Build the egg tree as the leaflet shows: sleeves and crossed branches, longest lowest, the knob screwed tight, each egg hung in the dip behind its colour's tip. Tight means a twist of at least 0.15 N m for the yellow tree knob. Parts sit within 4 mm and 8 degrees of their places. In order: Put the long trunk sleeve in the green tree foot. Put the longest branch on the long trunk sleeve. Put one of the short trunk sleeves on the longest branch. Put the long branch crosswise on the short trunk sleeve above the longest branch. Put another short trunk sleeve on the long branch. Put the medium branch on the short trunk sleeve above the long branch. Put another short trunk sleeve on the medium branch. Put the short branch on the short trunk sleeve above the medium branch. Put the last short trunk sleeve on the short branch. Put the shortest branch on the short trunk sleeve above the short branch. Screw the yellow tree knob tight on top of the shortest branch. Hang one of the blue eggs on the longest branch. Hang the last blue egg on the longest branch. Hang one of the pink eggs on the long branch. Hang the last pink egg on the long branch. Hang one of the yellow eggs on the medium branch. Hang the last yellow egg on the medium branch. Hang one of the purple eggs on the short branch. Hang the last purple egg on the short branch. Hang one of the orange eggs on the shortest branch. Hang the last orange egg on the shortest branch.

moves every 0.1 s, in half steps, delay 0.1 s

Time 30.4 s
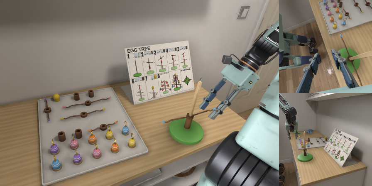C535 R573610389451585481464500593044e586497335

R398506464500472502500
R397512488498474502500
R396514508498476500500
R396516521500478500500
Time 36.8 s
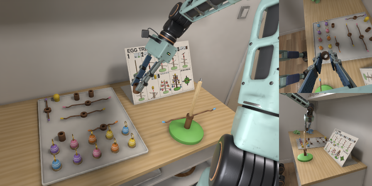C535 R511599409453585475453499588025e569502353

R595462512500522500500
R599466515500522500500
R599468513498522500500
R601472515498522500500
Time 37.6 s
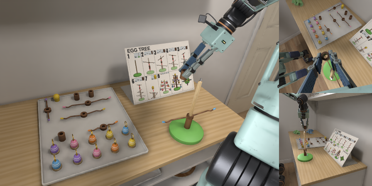C535 R555585414447584493485499599024e579496338

R579484512498518498500
R559490509500512500500
R532496505500506500500
R510498501
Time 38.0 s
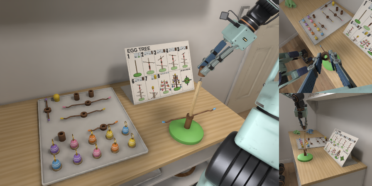C535 R570582416447585499497500600024e583497337

hold
hold
R498516502500500498500
R496528501
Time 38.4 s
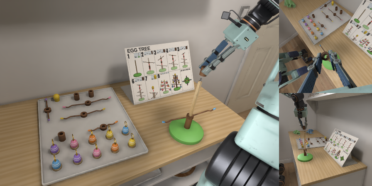C535 R571582416447585499497500600024e583497337

R496530501502500498500
R500524502
R500520500
R500516500
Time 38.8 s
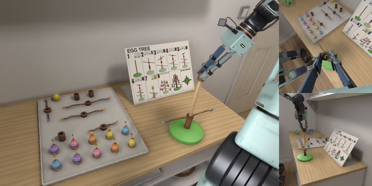C535 R570587416448585499497499600024e584498338

R500514500
R500512500
hold
R500502500
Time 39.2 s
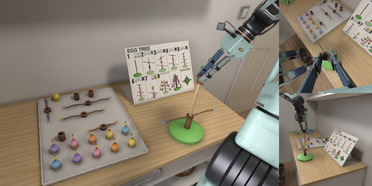C535 R570591416448585499497499600024e584498339

hold
hold
R500524500
R500552500
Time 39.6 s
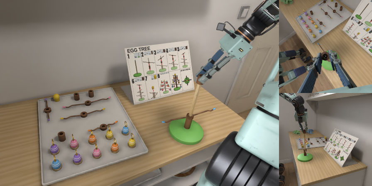C535 R570591416448586500497499600024e584498339

R500574502
R500584500
R500588500
R500588500
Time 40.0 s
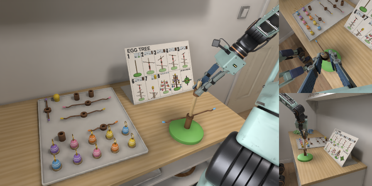C535 R570608416448585499497500600024e588503343

R500588500
R500582500
R500568500
R500552500
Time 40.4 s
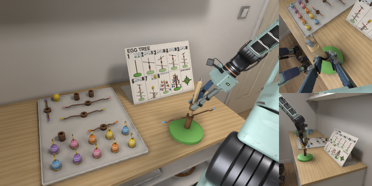C535 R570626416448585499497499600024e594510350

R500534500
R500520500
R500510500
hold
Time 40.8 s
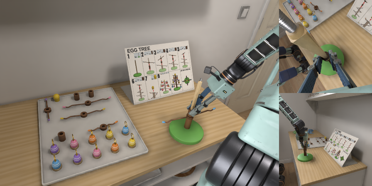C535 R570633416448585499497499600024e596514353

hold
R500500500500500500523
hold
R500498500
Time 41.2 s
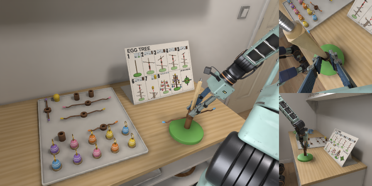C535 R570633416448586499497499600031e596514353

hold
hold
hold
R504494501
R514478500
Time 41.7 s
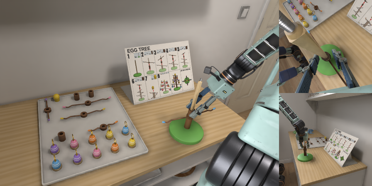C535 R570633416448586499497499600048e596514353

R526462502
R534452505500504502500
R537450510500508502500
R534468519500516502500
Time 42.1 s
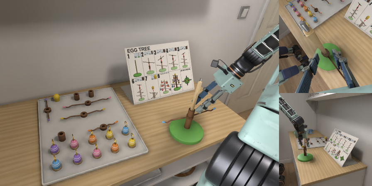C535 R576624417448585501499499600048e596511350

R528490530499524504500
R526504542499532504500
R526508544499536504500
R524506544501538504500
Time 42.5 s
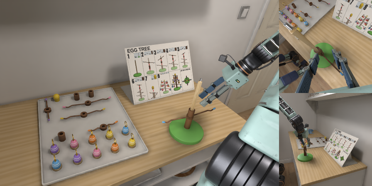C535 R582622424447584511519500598048e598512349

R524504542501538504500
R519498537501538504500
R513490532502538502500
R508480527504538503500
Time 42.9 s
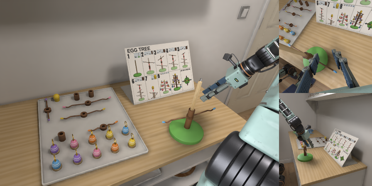C535 R587622433449582526546500589048e599513349

R503472523504538503500
R498464516504538503500
R492456513504538503500
R487450508502538502500
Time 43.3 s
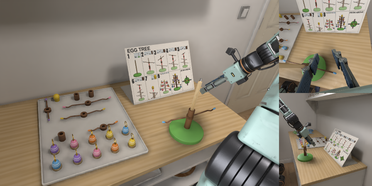C535 R587616437457580542570499572048e595507344

R481450505502536502500
R475450504504536503500
R469452503504538503500
R461460504504536503500
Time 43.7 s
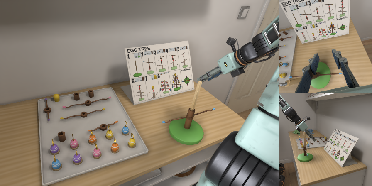C535 R583604439470578554587500549048e585497336

R450466507504536503500
R436478507502536500500
R422492506502532500500
R408510506502524500500
